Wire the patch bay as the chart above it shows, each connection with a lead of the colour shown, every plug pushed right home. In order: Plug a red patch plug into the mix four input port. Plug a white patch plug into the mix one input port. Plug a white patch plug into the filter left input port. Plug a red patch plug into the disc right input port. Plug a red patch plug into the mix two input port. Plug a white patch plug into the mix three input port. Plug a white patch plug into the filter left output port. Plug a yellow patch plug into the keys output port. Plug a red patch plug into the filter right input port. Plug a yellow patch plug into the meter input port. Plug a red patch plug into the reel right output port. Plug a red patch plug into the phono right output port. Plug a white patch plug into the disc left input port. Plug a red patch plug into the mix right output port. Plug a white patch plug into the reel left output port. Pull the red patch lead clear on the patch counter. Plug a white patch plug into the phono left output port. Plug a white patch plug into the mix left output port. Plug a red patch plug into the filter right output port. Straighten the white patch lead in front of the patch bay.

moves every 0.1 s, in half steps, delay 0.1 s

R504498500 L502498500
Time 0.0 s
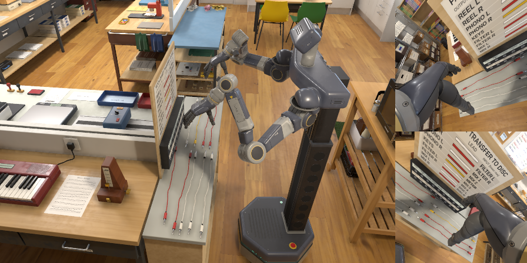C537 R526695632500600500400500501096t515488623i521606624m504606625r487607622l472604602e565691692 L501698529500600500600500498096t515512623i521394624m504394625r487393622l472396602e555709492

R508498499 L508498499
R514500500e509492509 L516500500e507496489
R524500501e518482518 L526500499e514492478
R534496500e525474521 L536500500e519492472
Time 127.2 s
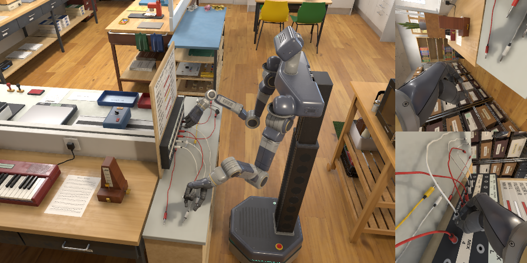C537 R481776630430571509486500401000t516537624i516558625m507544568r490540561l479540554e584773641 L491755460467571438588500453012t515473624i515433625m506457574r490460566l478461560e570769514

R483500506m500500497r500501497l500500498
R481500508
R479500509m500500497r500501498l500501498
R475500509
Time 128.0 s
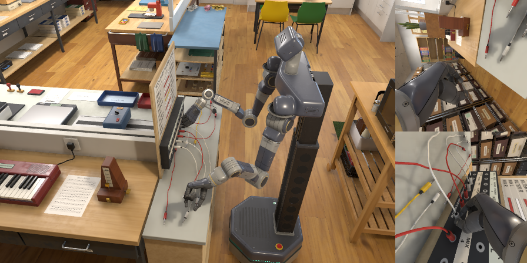C537 R477776630430571509487500401000t518536624i516558625m507544563r490542556l478541551e580772641 L491755460467571438588500453012t515473624i515433625m506457574r490460566l478461560e569769514

R493502505t499498500i499502500m500499501r500499501l500499500
R497502504t499497500i500502500
R504502501t500496500i500503500
R506500501502500502500t499493500i500505500m500500502r500500502l501499502
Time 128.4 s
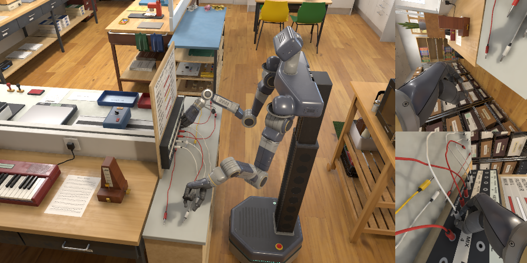C537 R476776631430571510486500401004t517534624i516561625m507544564r490541557l478541551e579772642 L490756460467571438588500453012t515473624i515433625m506457574r490460566l478461560e569769514

R506498501i499506500m500498504r500500504l501499505
Rt498496500i499504500m499500507r500499503
Ri500501500r500499506
R528500499m500500503l500500502 L503498512
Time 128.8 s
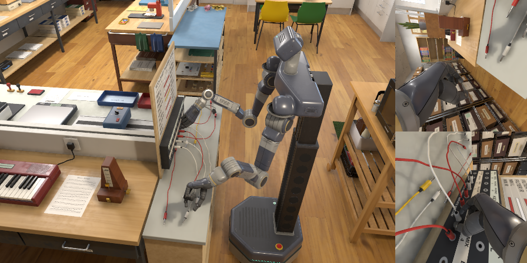C537 R477776631430570510486501401012t516527624i515567625m506543570r490541561l479539556e580772641 L491755460467571438588500453012t515473624i515433625m506457574r490460566l478461560e570769514

R562500496m500500502r500500504 L509498525500496500500
R562498496m500500502l500500502 L518498546500492500500
R534494498 L525498569500490500500
R525486503498502500500m500501502l500500502 L527502587500488500500
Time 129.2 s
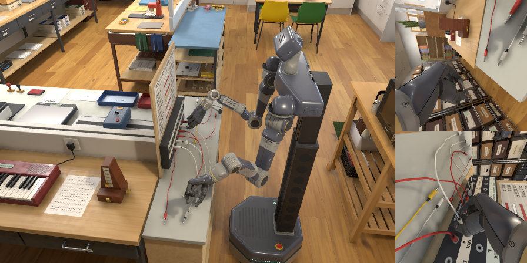C537 R486776630429570510486501401013t515527624i516567625m506543573r490540566l478539558e588774641 L493755467469571437590500456012t515473624i515433625m506457574r490460566l478461560e572771518

R533474508498504498500 L527508599500488500500
R546464529500512498500l501500501 L529508603500486500500
R553458554500524500500 L533508603500486500500
R549464572500534500500 L533514603500486500500
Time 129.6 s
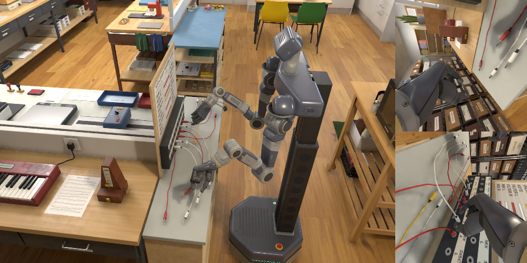C537 R494770634431571515479500402013t515527624i516567625m506544574r490540566l479539559e592775641 L499757489476571434594500466012t515473624i515433625m506457574r490460566l478461560e581775529

R541476584500538500500 L533522603500486500500
R529488587500538498500 L531532599500486500500
R523492590500538498500 L528540593500486500500
R521494590500538500500 L525550588500488500500
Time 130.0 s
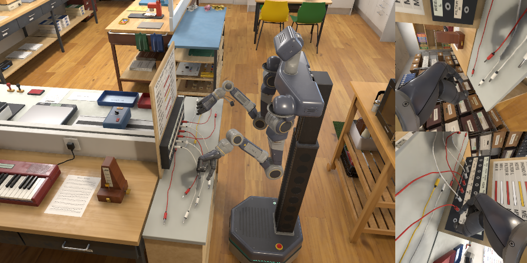C537 R503765653438571533453500412013t515527624i516567625m506544574r490540566l479539559e598776641 L506763511482571432597500475012t515473624i515433625m506457574r490460566l478461560e595776536

R519498590500538500500 L527560583500488502500
R515498591502538500500 L528570575501490506500
R511498591502540500500 L527576567503490510500
R509502592500540500500 L521572554503492512500
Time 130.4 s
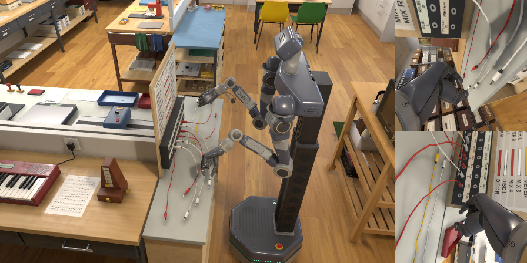C537 R507765674450571550430500429013t515527624i516567625m506544574r490540566l479539559e598776641 L512777529486570430599503483012t515473624i515433625m506457574r490460566l478461560e608774537

R507506592500538500500 L513564541501494512500
R505510590502538500500 L509548527501496510500
R503514588502538500500 L508530515503498506500
R501518591500538500500 L507516505
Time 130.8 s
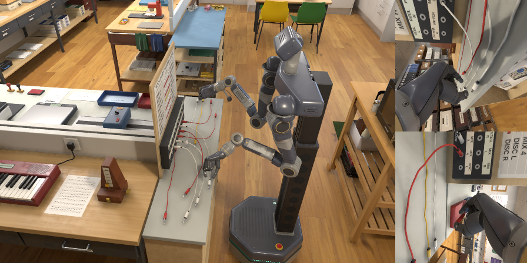C537 R508767695467571562412500453013t515527624i516567625m506544574r490540566l479539559e595776642 L514789537483570431599511488012t515473624i515433625m506457574r490460566l478461560e617772536

R500522595500538502500 L504506500500500502500
R498528593502538502500 L502500500
R497534591500538504500
R499544587501538508500
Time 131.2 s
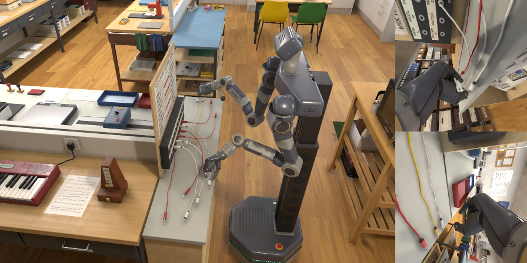C537 R509772716486571569402500480013t515527624i516567625m506544574r490540566l479539559e589774644 L515791538482570431598512488012t515473624i515433625m506457574r490460566l478461560e618771535

R502554582501536510500
R503558570501530510500
R503556558501522512500
R503546540501514510500
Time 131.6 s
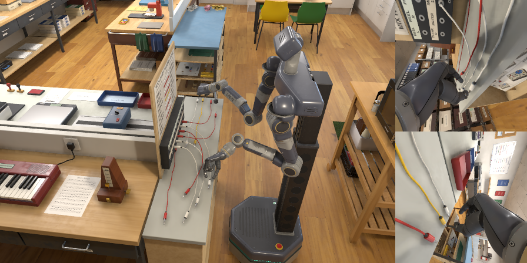C537 R509784734499571570400493505013t515527624i516567625m506544574r490540566l479539559e586774646 L515791538482570431598512488012t515473624i515433625m506457574r490460566l478461560e618771535

R503532522501510508500
R503516508
R502506500
hold
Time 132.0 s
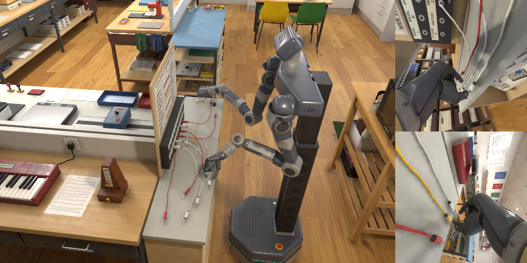C537 R510790738500571571401488511013t515527624i516567625m506544574r490540566l479539559e586774646 L515791538483570431598512488012t515473624i515433625m506457574r490460566l478461560e618771535

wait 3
R501498496 L501500496
L501500494
hold
hold
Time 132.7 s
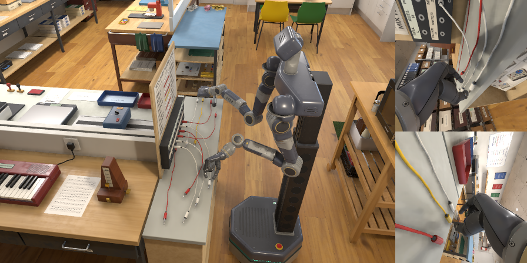C537 R510791738499571571401488511013t515527624i516567625m506544574r490540566l479539559e586774646 L515791537482570431598512488012t515473624i515433625m506457574r490460566l478461560e619771536

R502498498 L500510496t499498500
L497522494500498500500t500497500i501502500
L499526494t500492498i501507498m500500498r500500498l501500499
L500526496t500498500i500501500m500499500r499500500l501500500
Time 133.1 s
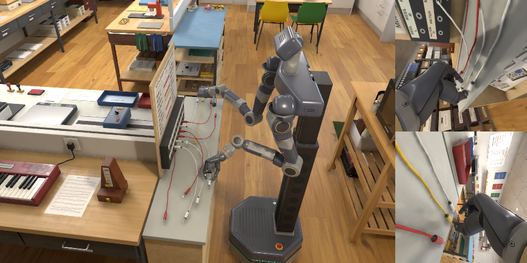C537 R510791738499571571401488511013t515527624i516567625m506544574r490540566l479539559e586774646 L514793537483570431599512488010t515471624i515434625m506457574r490460566l478461560e619771536

L502524498t500494498i500505499m500500499r500500499l500500499e505498507
L502520500502500500500t500502501i500497501m500500502r500500501l500500501e503498508
L502514500t500504501i500499501
L502508498
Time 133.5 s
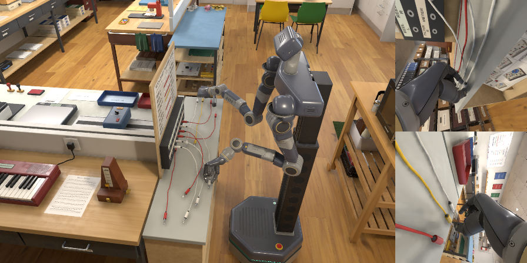C537 R510791738499571571401488511013t515527624i516567625m506544574r490540566l479539559e586774646 L514798536484570431599512489003t515466623i516438624m507457573r490460565l479461559e620771537

L501508496t502506501
Lt503507502
Lt504508502
Lt503501502i500504500
Lt503499501i500505500
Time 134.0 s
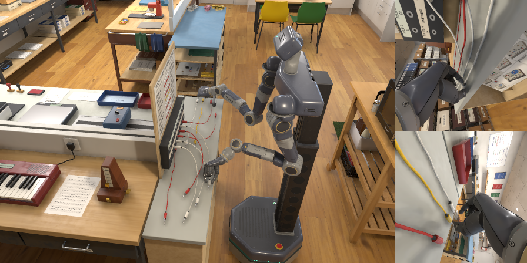C537 R510791738499571571401488511013t515527624i516567625m506544574r490540566l479539559e586774646 L514799537483570431599512488006t512467623i516436625m507457575r490460566l479461560e619771537

Lt503498501i500505500
Lt503496501i500506500
Lt504497499i501505498m500500499l500500499
Lt505490497i502512496m500500497r500500498l500500498
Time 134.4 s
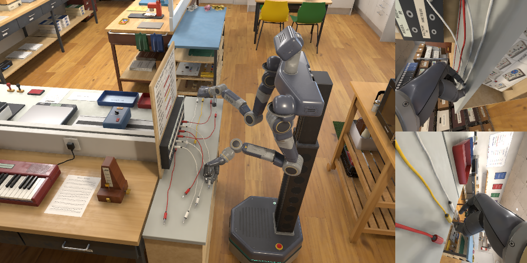C537 R510791738499571571401488511013t515527624i516567625m506544574r490540566l479539559e586774646 L514799537483570431599512489002t511465624i515440626m507457575r490460566l479461560e620771537

Lt505484494i503518493r500500497l501500497
Lt506483494i503517493m500500497r500500497
Lt505482494i503518493m500500497r500500497l501499497
Lm500500497r500500497
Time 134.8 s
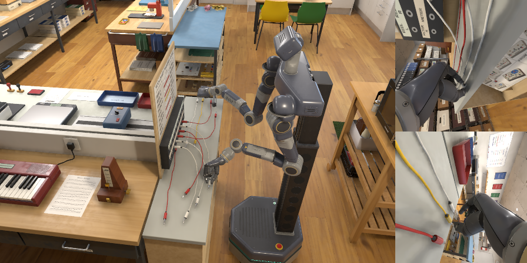C537 R510791738499571571401488511013t515527624i516567625m506544574r490540566l479539559e586774646 L514799536483570431599512489000t511464624i516442625m507457571r490460563l479461557e620771537

Lm500500497r500500497l500500498
Lt506482494m500500497r500500497l500500498
hold
Lm500500497r500499497l500499498
hold
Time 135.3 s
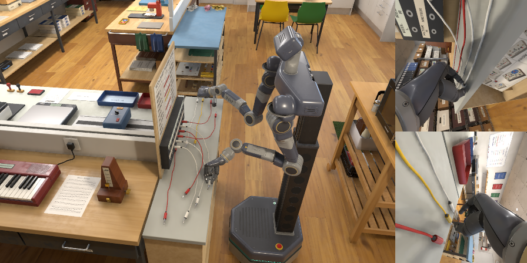C537 R510791738499571571401488511013t515527624i516567625m506544574r490540566l479539559e586774646 L514799536483570431599512489000t511464624i516442625m507456566r490460558l479460553e620771537

L502502498m500500497l500499498
L502492500500502496500
L502478504499506492500m500499498r499499499l500499499
L498452516499514490500t504485495i502515495
L496432531499522488500t503490497i502509497r500498499
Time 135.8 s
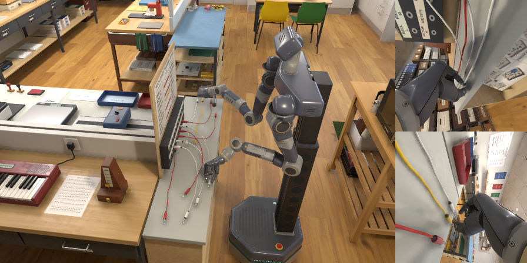C537 R509791738499571571401488511013t515527624i516567625m506544574r490540566l479539559e586774646 L514797537484571431599509487001t513464624i516442625m507456563r490459557l478459551e619771537

L493418541497528490500t502492498i501508498
L490414548497532492500
L488416552499534494500t502491497i501509497
L485420554500534496500t502488496i502511496
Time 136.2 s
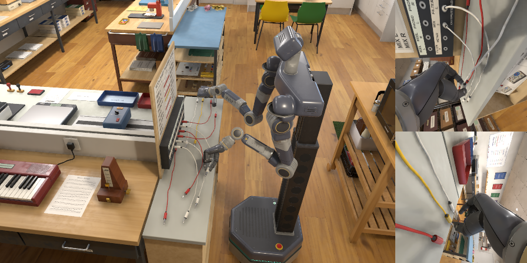C537 R510791738499571571401488511013t515527624i516567625m506544574r490540566l479539559e586774646 L512780546475571434594502467002t513465624i516441626m507455563r490457556l478458551e610774535

L483426559500536498500t502487495i502513495
L483430559500536500500t502485495i502514495
L483438559500536500500t503483494i503516494
L485444560502536500500t503481493i503518493
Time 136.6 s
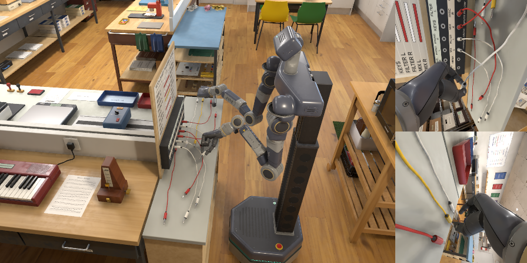C537 R510791738499571571401488511013t515527624i516567625m506544574r490540566l479539559e586774646 L507764559460571442582500443001t513465624i516442625m507455563r490457556l478458551e591776533

L486454562502536500500t503483494i503516494
L483460561500536500500t503482494i503518493
L483466561500534500500
L486472564502536500500
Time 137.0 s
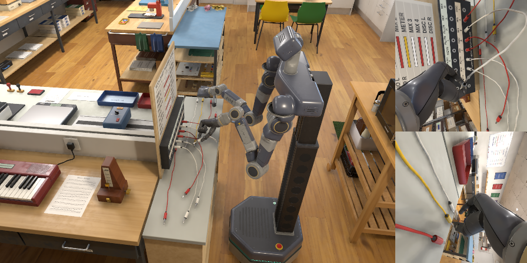C537 R510791738499571571401488511013t515527624i516567625m506544574r490540566l479539559e586774646 L503753573445571455563500422001t513464624i516442625m507455563r490457556l478458551e572774534

L486480566502536500500
L484484566502536502500
L484490568502536502500e460482501
L484496568500536500500e464482501
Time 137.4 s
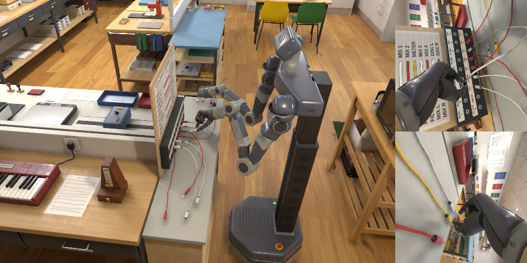C537 R510791738499571571401488511013t515527624i516567625m506544574r490540566l479539559e586774646 L499748589435571472540500408001t513464624i516442625m507455563r490457556l478458551e561770536

L484500566500536500500e468484504
L484500566502536500500
L481504561502536500500
L482512553502536502500
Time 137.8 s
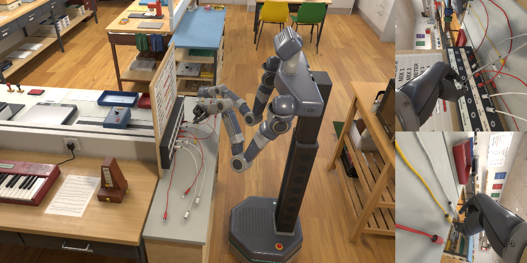C537 R510791738499571571401488511013t515527624i516567625m506544574r490540566l479539559e586774646 L495748605430571490514500401001t513464624i516442625m507455563r490457556l478458551e553766537

L484530536502530502500
L485544522502524500500
L487542508502516500500t502482493
L490532501502510500500t501487496i502512496
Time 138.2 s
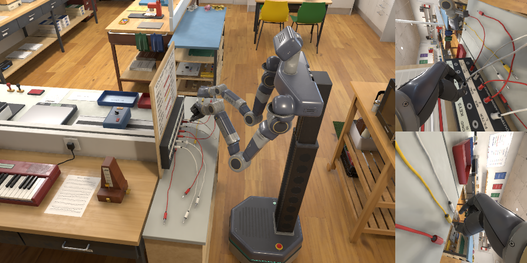C537 R510791738499571571401488511013t515527624i516567625m506544574r490540566l479539559e586774646 L491754615430571506491500400001t513464624i516442625m507455563r490457556l478458551e552765536

L492518499t501489497i502511497
L494504499t502492498i502508498
hold
L498500498
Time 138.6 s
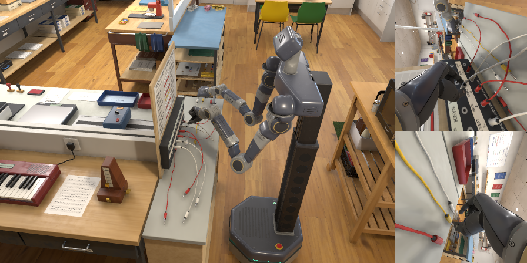C537 R510791738499571571401488511013t515527624i516567625m506544574r490540566l479539559e586774646 L488759616430571510486501401001t512464624i516441626m507455563r490457556l478458551e554766535

L500500498
hold
hold
hold
L500498500498496500500
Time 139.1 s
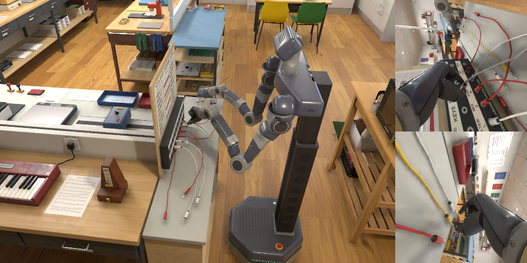C537 R510791738499571571401488511013t515527624i516567625m506544574r490540566l479539559e586774646 L488759616430571510487501401001t512465624i517441626m507455563r490457556l478458551e554766535

L499496504498486498500
L497496504500486498500
L494498501500492500500
L494500499
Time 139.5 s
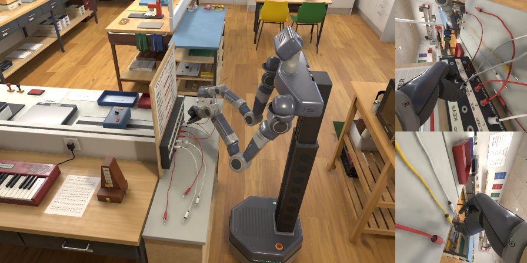C537 R510791738499571571401488511013t515527624i516567625m506544574r490540566l479539559e586774646 L487759616431572504493500400001t512465624i517441626m507455563r490457556l478458551e553765537

L496500499
L496498499
L496498499
L498498500
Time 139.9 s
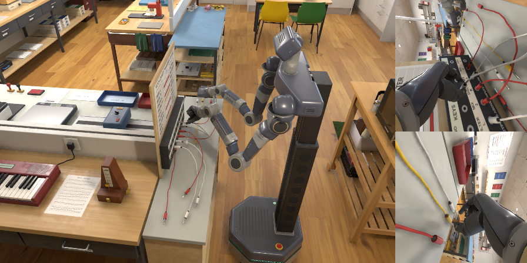C537 R510791738499571571401488511013t515527624i516567625m506544574r490540566l479539559e586774646 L485759616430572504495500400001t512465624i517441626m507455563r490457556l478458551e552765537

L498498500
L496498499
L494498497
L492500497
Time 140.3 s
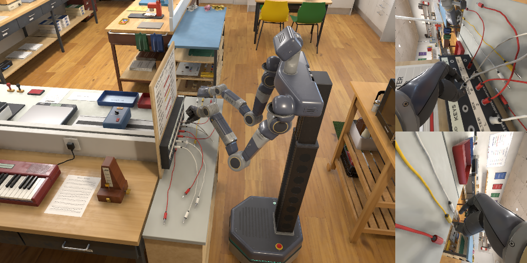C537 R510791738499571571401488511013t515527624i516567625m506544574r490540566l479539559e586774646 L484759617430572504495500400001t512465624i517441626m507455563r490457556l478458551e551764538

L490500499
L490498499
L490498499
L488498500t503490497i500510496
